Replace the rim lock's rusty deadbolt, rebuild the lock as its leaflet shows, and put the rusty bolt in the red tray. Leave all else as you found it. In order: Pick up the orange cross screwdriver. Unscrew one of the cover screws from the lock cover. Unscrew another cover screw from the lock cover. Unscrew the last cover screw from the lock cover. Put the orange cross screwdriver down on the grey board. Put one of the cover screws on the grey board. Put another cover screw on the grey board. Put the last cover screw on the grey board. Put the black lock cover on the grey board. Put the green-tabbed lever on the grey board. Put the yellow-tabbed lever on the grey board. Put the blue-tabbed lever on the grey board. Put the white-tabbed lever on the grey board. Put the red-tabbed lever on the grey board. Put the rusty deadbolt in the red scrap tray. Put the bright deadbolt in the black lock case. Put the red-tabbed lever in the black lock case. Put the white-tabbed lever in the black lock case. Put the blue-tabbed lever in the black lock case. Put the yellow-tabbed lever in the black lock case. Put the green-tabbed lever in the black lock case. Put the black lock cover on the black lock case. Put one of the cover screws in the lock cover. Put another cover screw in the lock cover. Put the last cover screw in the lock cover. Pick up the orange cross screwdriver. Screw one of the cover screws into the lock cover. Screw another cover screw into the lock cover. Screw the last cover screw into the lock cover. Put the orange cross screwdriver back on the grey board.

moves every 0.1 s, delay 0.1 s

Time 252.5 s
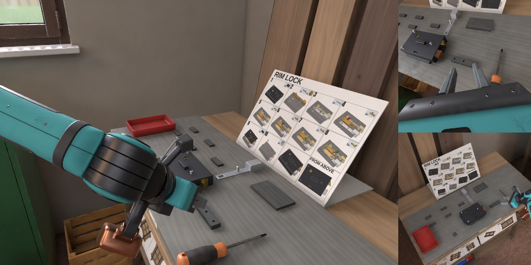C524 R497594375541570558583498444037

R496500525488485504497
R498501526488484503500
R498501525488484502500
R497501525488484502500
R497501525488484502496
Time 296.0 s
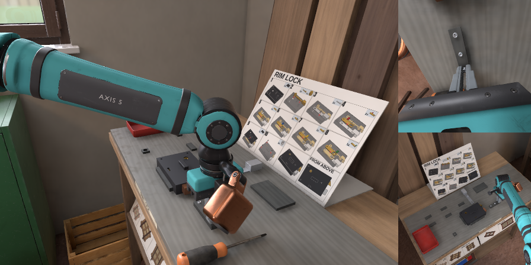C524 R507610378500600500590500544008

hold
R498501501
hold
hold
hold
R499501501500500500500
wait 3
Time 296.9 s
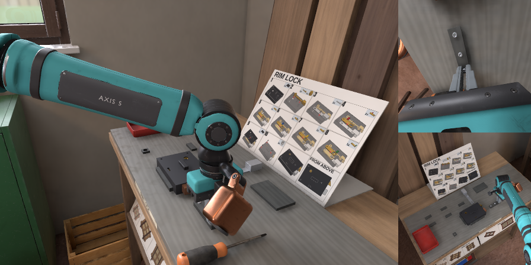C524 R507611378500600500590500544008

R498501501500500500510
hold
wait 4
R499496501
R498492501500500500506
R496484505
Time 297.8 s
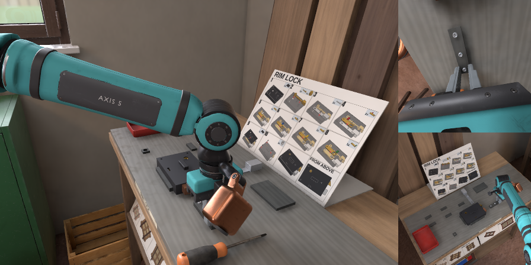C524 R507611378500600500590500544018

R494478512
R489479525
R484482537
R481485545
R481485548
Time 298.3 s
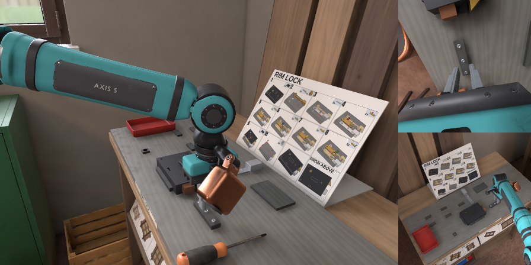C524 R504604385500600500590500544024

R482489548
R482491547501500500504
R482495547
R483497547
R483500548
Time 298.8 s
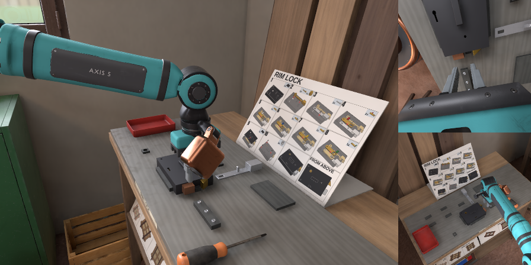C524 R496600406501600500590500544028

R483500547
R483502542
R486503535
R490504525500500500503
R494505516
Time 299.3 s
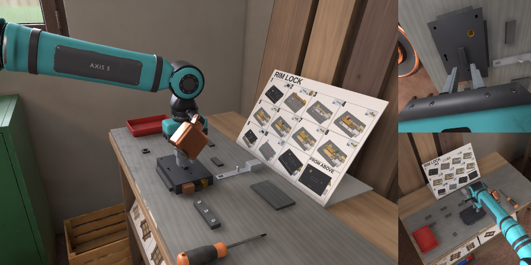C524 R489601425501600500590500544028

R497503508500500500497
hold
hold
R499499500
hold
hold
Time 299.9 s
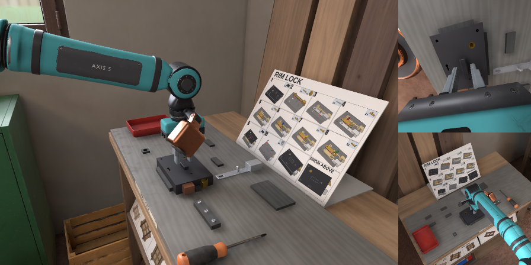C524 R488602429500600500590500544028

hold
R499499499500500500503
hold
R500499498500500500497
hold
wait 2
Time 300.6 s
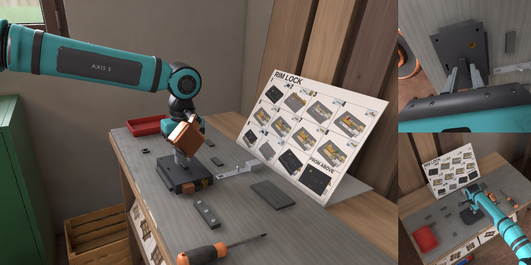C524 R488602429500600500590500544026

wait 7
R499500500
R499501500500500500497
R498504501500500500507
R498505502500500500508
R498507502
R498506501
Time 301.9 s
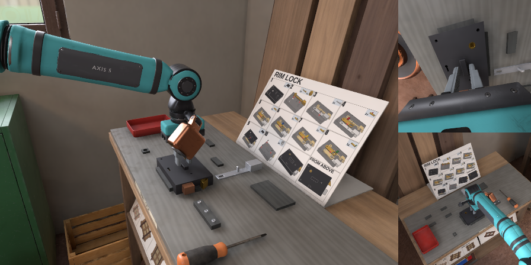C524 R488604429500600500590500544022

R498505500
hold
R499501500
hold
R499499500500500500478
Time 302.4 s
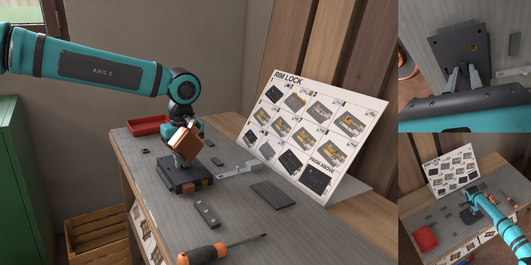C524 R488606430500600500590500544022

hold
hold
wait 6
R499498501
hold
hold
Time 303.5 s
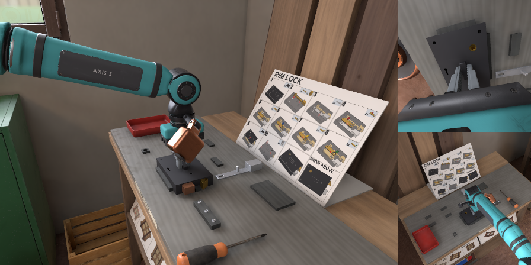C524 R487606430500600500590500544014

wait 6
R499497499
R499496499
R499494499
R500493500
R500493500
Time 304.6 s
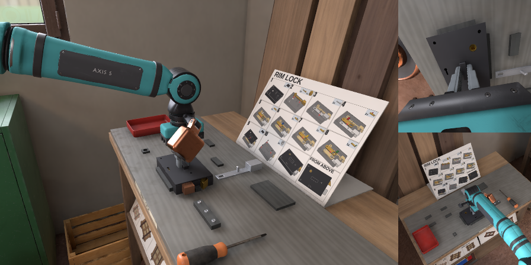C524 R487606430500600500590500544014

R499494500
R499495500
R499495500
hold
hold
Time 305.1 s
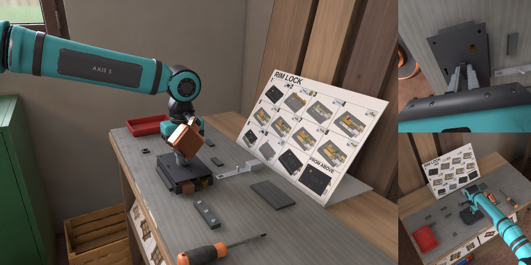C524 R488604430500600500590500544014

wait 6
R499495499
R499492499
R501486498
R504483497
R512485494
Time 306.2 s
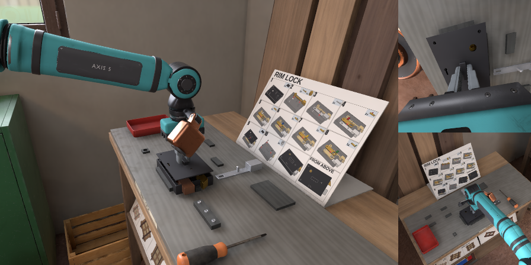C524 R488602430500600500590500544014

R521491491
R533495487
R540498485
R544498483
R543498482
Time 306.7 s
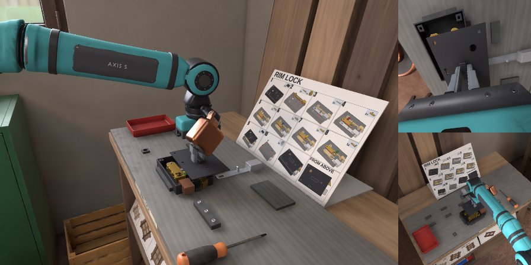C524 R500599425500600500590500544014

R542498481
R542499481
R543500482
R544501482
R543500482
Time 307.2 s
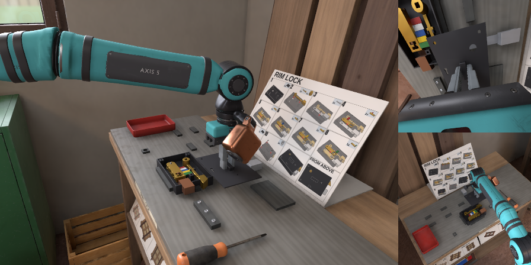C524 R520600417500600500590500544014

R542499481
R542499482
R541501483
R534508486
R526515490
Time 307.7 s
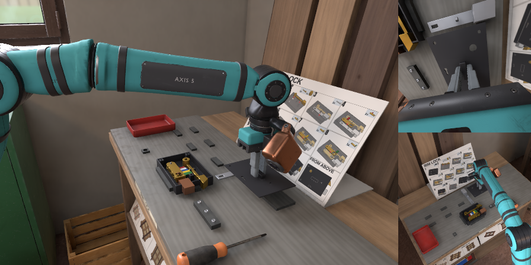C524 R539601409500600500590500544014

R517520493
R511520495
R506514497
R503508498
hold
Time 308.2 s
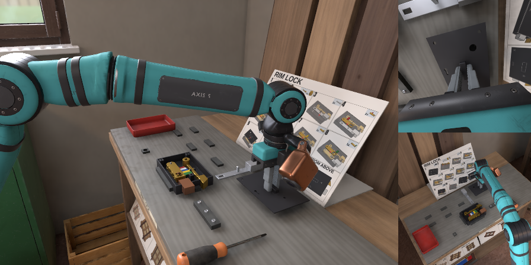C524 R546609406500600500590500544014

hold
hold
hold
hold
hold
R499497501
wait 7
R499498501
R499499500
R498501500
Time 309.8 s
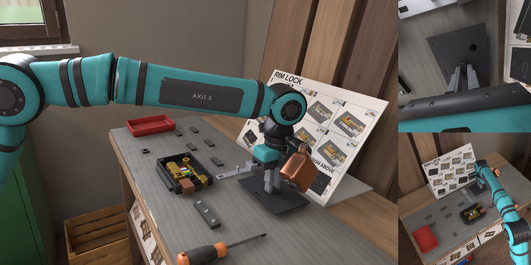C524 R547610406500600500590500544014

R498501500
R499501500
hold
R500500499
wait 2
R499501500500500500515
R499501500500500500508
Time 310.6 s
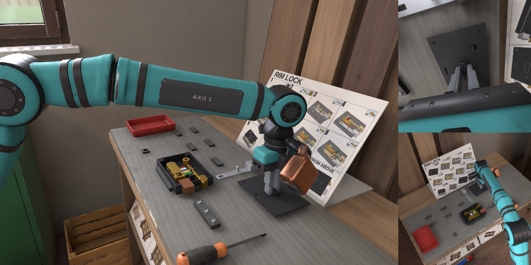C524 R546611406500600500590500544014

hold
hold
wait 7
R499498501
R499494501500500500505
R498486501
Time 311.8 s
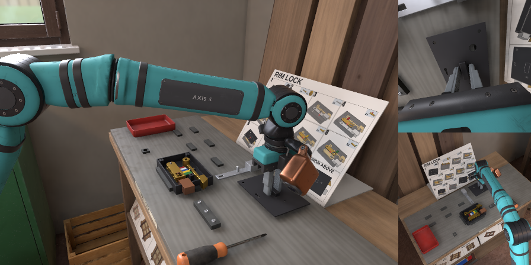C524 R547611406500600500590500544022

R495479501
R486478504
R476482509
R463485514
R454485516500500500505
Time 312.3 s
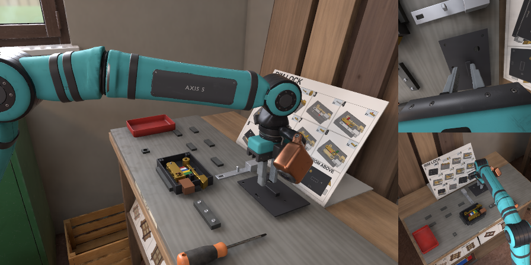C524 R541604408500600500590500544027

R450485517
R449486517
R448489518
R448492519
R447495520
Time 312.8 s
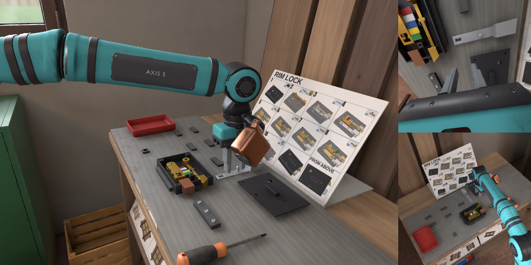C524 R520599415500600500590500544032

R447497520500500500505
R447499520
R447500520500500500507
R449502518
R453502516
